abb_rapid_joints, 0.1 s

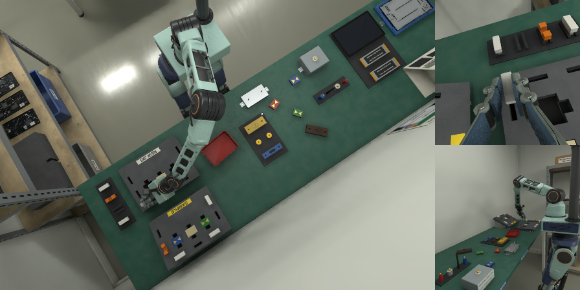R joints 15 63 -33 88 -51 16 -68, 468 -541 915, 1 -73 -68, -100 0 -1, 17. Torso joints 430. Base. Camera 544 -196 2123, -10 6 -99, 54 84 0
MoveAbsJ [15.1,63.0,-33.2,87.7,-51.1,15.7,-67.9], vmax, fine, tool0;
g_MoveTo 16.9;
Set_torso [430.1];
Set_base [0.0,0.0,0.0];

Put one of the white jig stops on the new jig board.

MoveAbsJ [11.4,64.5,-34.7,88.9,-50.8,15.9,-64.7], vmax, fine, tool0;
g_MoveTo 8.0;
Set_base [0.0,0.1,0.0];
